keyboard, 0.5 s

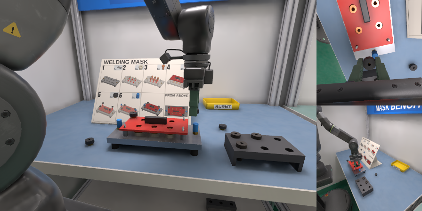R 100 144 445, 0 100 0, 31 0 95, 26. Base. Camera 265, 0 28 96, 100 2 0

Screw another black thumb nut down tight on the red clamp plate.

> a28 f14 s18 q14 x26
